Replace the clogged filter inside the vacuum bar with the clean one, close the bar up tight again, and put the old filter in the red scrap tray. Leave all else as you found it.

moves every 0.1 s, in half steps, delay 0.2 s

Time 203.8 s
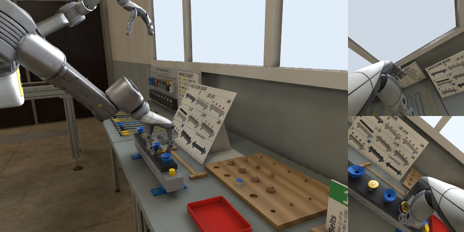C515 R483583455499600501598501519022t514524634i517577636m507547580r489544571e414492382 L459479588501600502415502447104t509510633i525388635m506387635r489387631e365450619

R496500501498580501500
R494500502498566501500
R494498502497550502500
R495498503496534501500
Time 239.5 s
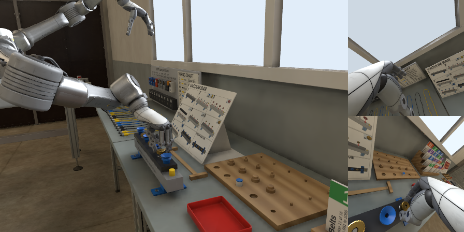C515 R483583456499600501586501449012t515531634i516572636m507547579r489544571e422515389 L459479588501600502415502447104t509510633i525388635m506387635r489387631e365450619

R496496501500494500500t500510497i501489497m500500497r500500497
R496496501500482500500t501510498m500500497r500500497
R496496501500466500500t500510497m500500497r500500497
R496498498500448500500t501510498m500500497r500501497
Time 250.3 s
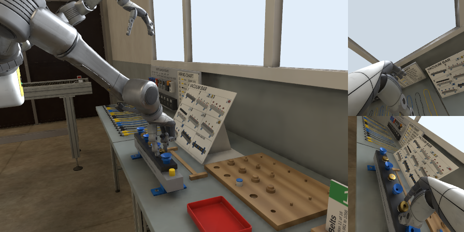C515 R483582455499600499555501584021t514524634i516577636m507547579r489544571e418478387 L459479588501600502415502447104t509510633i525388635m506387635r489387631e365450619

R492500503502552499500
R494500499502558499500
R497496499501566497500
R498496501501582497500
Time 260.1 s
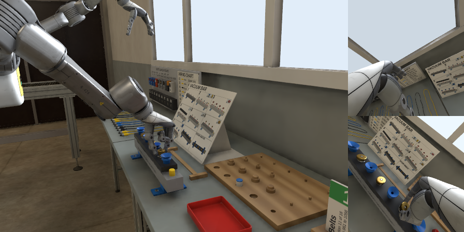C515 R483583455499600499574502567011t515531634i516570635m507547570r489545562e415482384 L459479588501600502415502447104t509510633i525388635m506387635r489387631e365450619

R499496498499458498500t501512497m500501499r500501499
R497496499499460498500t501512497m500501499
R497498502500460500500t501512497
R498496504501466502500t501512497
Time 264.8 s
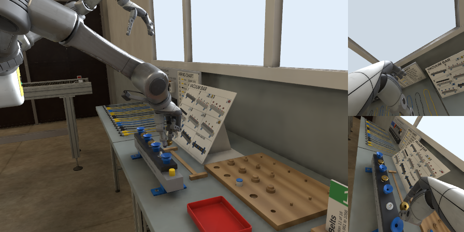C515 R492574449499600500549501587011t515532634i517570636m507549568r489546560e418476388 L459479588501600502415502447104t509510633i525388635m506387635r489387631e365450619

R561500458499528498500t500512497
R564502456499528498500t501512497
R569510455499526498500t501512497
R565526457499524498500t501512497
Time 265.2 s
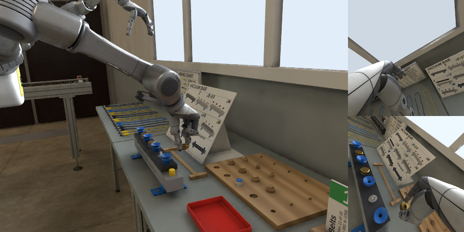C515 R505574441499600500565501576011t515532634i517570636m507549568r489546560e421481388 L459479588501600502415502447104t509510633i525388635m506387635r489387631e365450619

R553544464501520497500t501512497
R537560472499516498500t501512497
R519570482499510498500t501512497
R509572492t501512497e520552515
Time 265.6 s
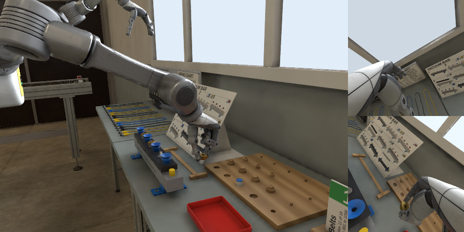C515 R517583433498600500575501566011t515532634i517570636m507549568r489546560e425491390 L460479588501600502415502447104t509510633i525388635m506387635r489387631e365450619

R502566496498502497500t501512497
R500558500t501512497
R497550499t501512497
R497540499t501512497
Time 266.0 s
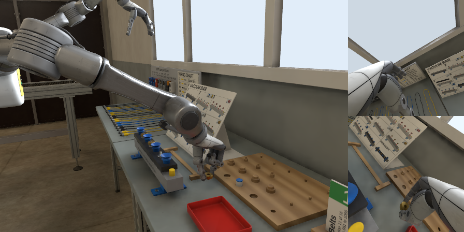C515 R519597432499600500577501564011t515532634i517570636m507549568r489546560e428501393 L459479588501600502415502447104t509510633i525388635m506387635r489387631e365450619

R497526499t501512497
R497516499t501512497
Rt501512497
Rt501512497
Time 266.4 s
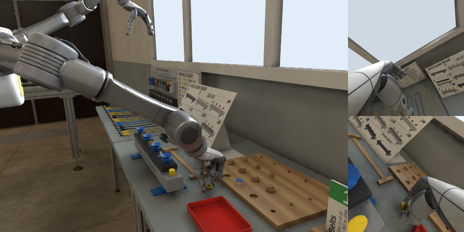C515 R519604432499600499577501564011t515532634i517570636m507549568r489546560e429506394 L459479588501600502415502447104t509510633i525388635m506387635r489387631e365450619

Rt501512497
Rt501512497
Rt501512497
Rt501512497
R497498502t501512497
Rt501512497
R497500502t501512497
R496502501t501512497
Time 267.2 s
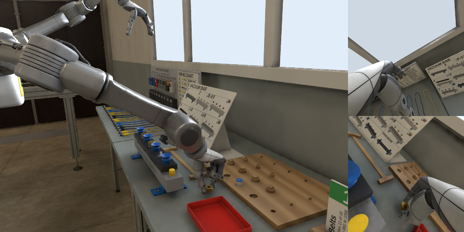C515 R519605432499600499577501564011t515532634i517570636m507549568r489546560e429506394 L459479588501600502415502447104t509510633i525388635m506387635r489387631e365450619

R496504501t501512497
R497504499t501512497
R498504501t501512497
R497504499t501512497
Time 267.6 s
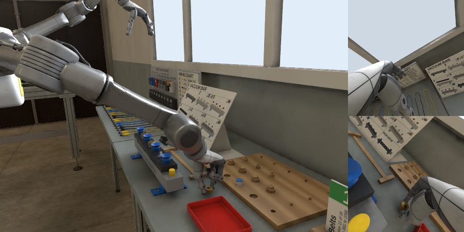C515 R519606432499600499577501564011t515532634i517570636m507549568r489546560e429507394 L459479588501600502415502447104t509510633i525388635m506387635r489387631e365450619

R496506501t501512497
R497506502t501512497
R496496501t501512497i501489497
R496496501t501512497
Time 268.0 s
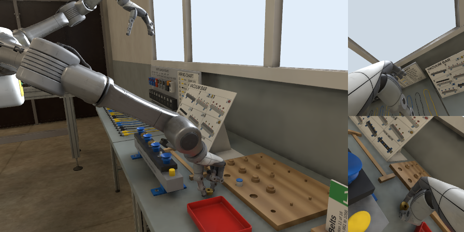C515 R519607432500600499577501564011t515532634i517570635m507549568r489546560e429508395 L459479588501600502415502447104t509510633i525388635m506387635r489387631e365450619

R498496501t501512497
Rt501512497
Rt501512497
Rt501512497
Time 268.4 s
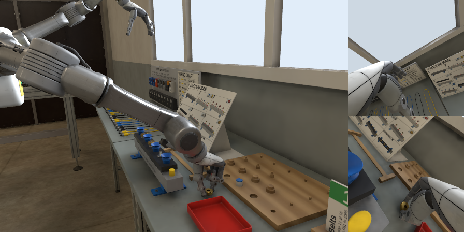C515 R519607432499600499577501564012t515531634i516570635m507549568r489546560e429508395 L459479588501600502415502447104t509510633i525388635m506387635r489387631e365450619

Rt500510497i501491497
Rt500504499i500496499
Rt500499500i501500500
Ri500501500
Rt500499500
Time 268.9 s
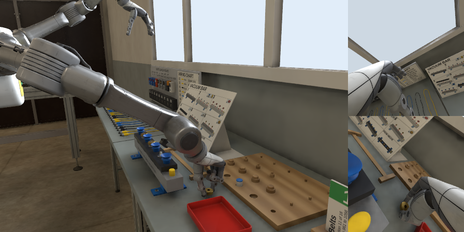C515 R519607432499600499577501564012t515531634i516570635m507549568r489546560e429508395 L459479588501600502415502447104t509510633i525388635m506387635r489387631e365450619

Ri500501500
Rt500498500i500502500
Rt499494500i500505500m500499503r500499502
Rt499492500i500508500m500499506r500499506
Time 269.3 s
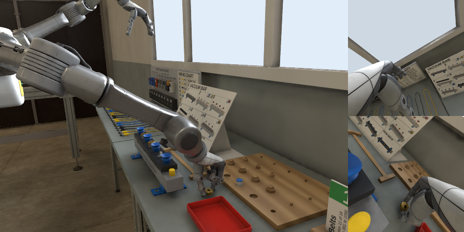C515 R519607432499600499577501564015t515529634i516572635m507549568r489546560e429508395 L459479588501600502415502447104t509510633i525388635m506387635r489387631e365450619

Rm500500506r500499507
Rm500500507r500499506
Rm500500506r500499505
Rm500499505r500499504
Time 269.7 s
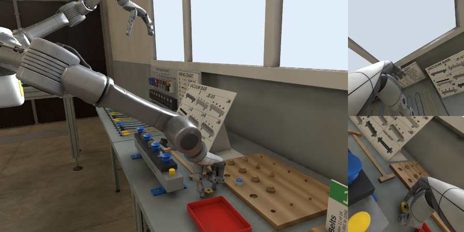C515 R519607432499600499577501564026t514522634i516580636m507548574r489545566e429508395 L459479588501600502415502447104t509510633i525388635m506387635r489387631e365450619

Rr500499503
hold
Rm500500501
hold
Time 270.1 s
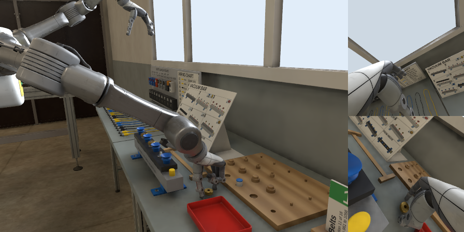C515 R519607432499600499577501564026t514521634i516580636m507547580r489543571e429508395 L459479588501600502415502447104t509510633i525388635m506387635r489387631e365450619

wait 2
R496494501
R496490501
R496486501
R497480502
R498476501
R498472501
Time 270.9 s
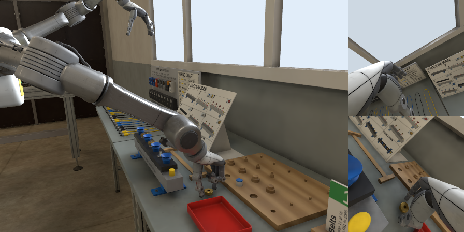C515 R519606432499600499577501564026t514521634i516580636m507547580r489543571e429506394 L459479588501600502415502447104t509510633i525388635m506387635r489387631e365450619

R496470501
R496464501
R497460499
R498458501
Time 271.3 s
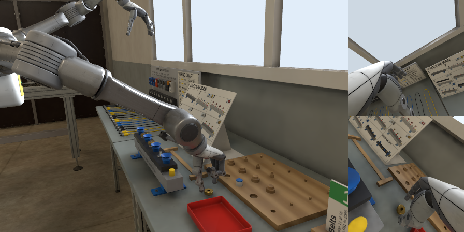C515 R519600432499600499577501564026t514521634i516580636m507547580r489543571e428502393 L459479588501600502415502447104t509510633i525388635m506387635r489387631e365450619

R498456501
R497454502
R496452501500504500500
R495448503500506500500
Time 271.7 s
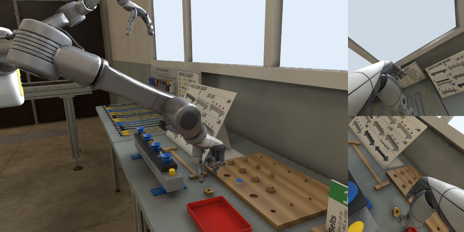C515 R519592432499600499577501564026t514521634i516580636m507547580r489543571e427497392 L459479588501600502415502447104t509510633i525388635m506387635r489387631e365450619

R495446506500510500500
R491446511500512500500
R484448516500516500500
R476454521500520500500
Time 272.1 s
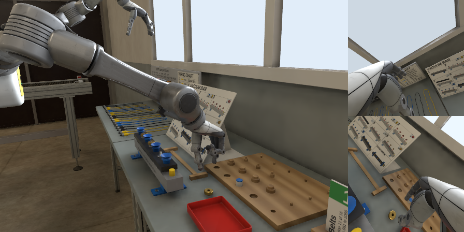C515 R519582432499600499580501560026t514521634i516580636m507547580r489543571e425489390 L459479588501600502415502447104t509510633i525388635m506387635r489387631e365450619

R467460530502522499500
R460472537503524501500
R456484542501526502500
R456492545500528500500
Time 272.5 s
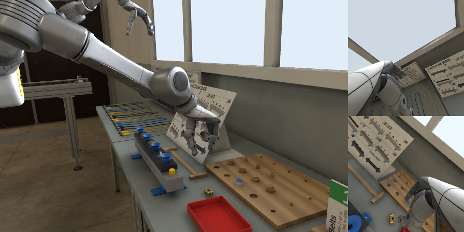C515 R514573437500600499588501548026t514521634i516580636m507547580r489543571e421481388 L459479588501600502415502447104t509510633i525388635m506387635r489387631e365450619

R456496545502528499500
R456496545502530499500
R457498544500532500500
R456496545500532500500
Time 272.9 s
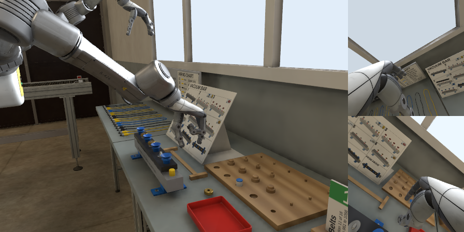C515 R505572446499600499596501530026t514521634i516580636m507547580r489543571e419481387 L459479588501600502415502447104t509510633i525388635m506387635r489387631e365450619

R456498545501532502500
R457496544501532502500e518528509
R457498544500532500500
R457498544500532500500
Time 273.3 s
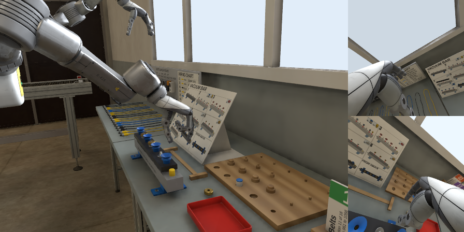C515 R497572455499600500600501507026t514521634i516580636m507547580r489543571e421485388 L459479588501600502415502447104t509510633i525388635m506387635r489387631e365450619

R456500542500530500500
R460498540498530501500
R462496541498528501500
R462496541498528501500
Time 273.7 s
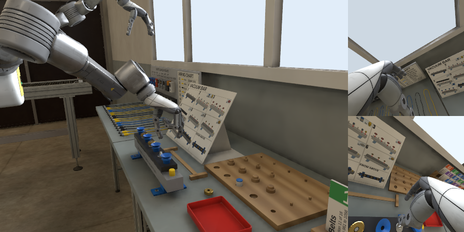C515 R489572464500600501599500484026t514521634i516580636m507547580r489543571e426493391 L459479588501600502415502447104t509510633i525388635m506387635r489387631e365450619

R463498538498526501500
R466500535498524501500
R468502534498522501500
R470504530500518500500
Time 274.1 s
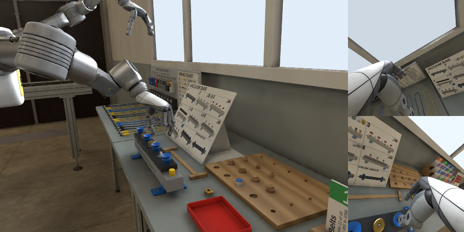C515 R482571472500600501594500465026t514521634i516580636m507547580r489543571e431504396 L459479588501600502415502447104t509510633i525388635m506387635r489387631e365450619

R470506528500516500500e523536533
R474508525498512501500
R477508523498510501500
R483510517
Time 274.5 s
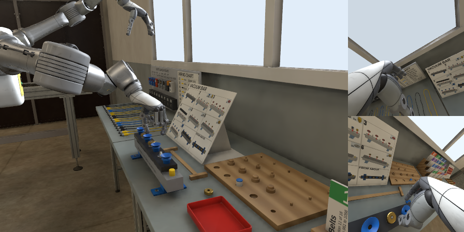C515 R476573477500600501588500453026t514521634i516580636m507547580r489543571e436511402 L459479588501600502415502447104t509510633i525388635m506387635r489387631e365450619

R486512512500504500500
R490512507
R493512505
R497508502
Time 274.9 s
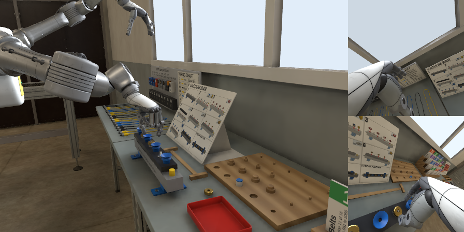C515 R473575481500600501586500450026t514521634i516580636m507547580r489543571e437516405 L459479588501600502415502447104t509510633i525388635m506387635r489387631e365450619

R497506502
R496502501
hold
hold
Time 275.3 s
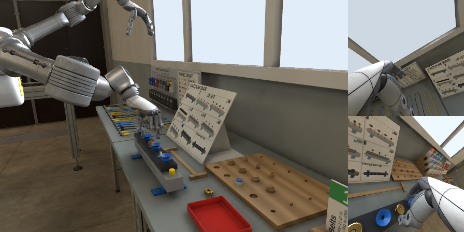C515 R473577481500600500586500449026t514521634i516580636m507547580r489543571e437517406 L459479588501600502415502447104t509510633i525388635m506387635r489387631e365450619

hold
R497502499t501503500i500497500
R497506499t500505499i500496499
R497512499t500502500i500499500
R497518499t500502500i500498500
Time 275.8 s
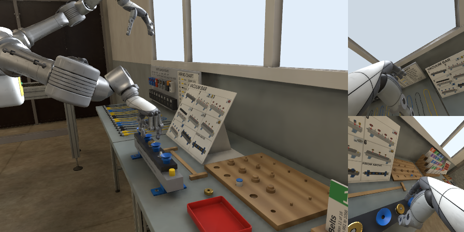C515 R473578481500600501586500449024t514522634i516579636m507547580r489543571e437517406 L459479588501600502415502447104t509510633i525388635m506387635r489387631e365450619

R496520501t500505499i500494499m500500498r500500498
R496520501t500499500i500499500m499500500r499500500
R496514501500500500500t500498500m500500501r500500501
R497510502r500500501
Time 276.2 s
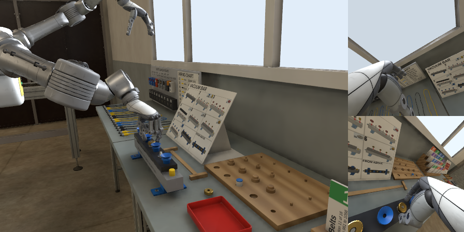C515 R473582481500600500586500449018t515527634i517574635m507547579r489543570e436520406 L459479588501600502415502447104t509510633i525388635m506387635r489387631e365450619

R497504502
hold
hold
Rt500502500i499499500
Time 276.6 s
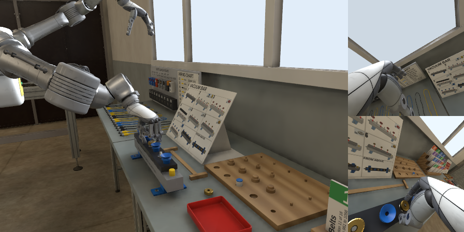C515 R473584481500600500586501449022t514524634i517577635m507547581r489543571e436521406 L459479588501600502415502447104t509510633i525388635m506387635r489387631e365450619

Rt501505500i500496500
Ri500495500
Rt501504500i500495500
Rt501503500i499500500
Rt501503501i500501500
hold
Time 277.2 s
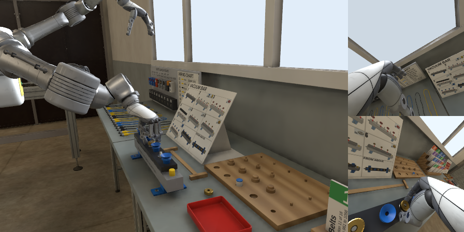C515 R473584481500600500586501449015t515529634i516574636m507547580r489543571e436521406 L459479588501600502415502447104t509510633i525388635m506387635r489387631e365450619

Rt500504500
Rt501505500
Rt501506500i500499500
Rt500501499i500498499
Rt501511496i501487497m500500498r500500498
Rt502521492i503478493m500500496r500500497
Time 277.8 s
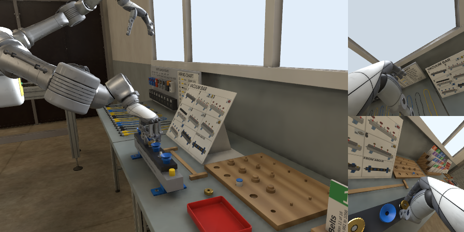C515 R473584481500600500586501449010t516534634i516574635m507547580r489543571e436521406 L459479588501600502415502447104t509510633i525388635m506387635r489387631e365450619

Rt503528489i504472490r500500497
Rt503527489m500500496r500500497
Rt503527489i504474491m500500497r500500497
Rt503527489m500500497r500500497
Rt503526490m500500497r500501497
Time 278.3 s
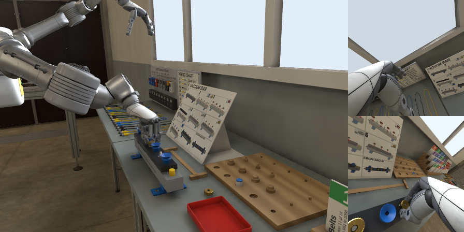C515 R473584481500600500586501450008t516535634i516572635m507547575r489543567e436521406 L459479588501600502415502447104t509510633i525388635m506387635r489387631e365450619

Rt502526490m500500497r500501497
Rt502526490m500500497r500501497
Rt502527490m500500497r500501497
Rt502527490m500500497
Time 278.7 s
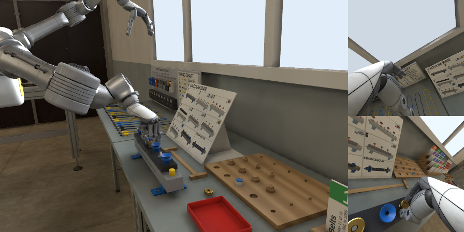C515 R473584481500600500586501450008t516535634i516572635m507547571r489544563e436521406 L459479588501600502415502447104t509510633i525388635m506387635r489387631e365450619

Rt502526490m500501498r500501498
Rt502527489m500501498r500502499
R497496499500496500500t502527489
R497496499500492500500t502527489
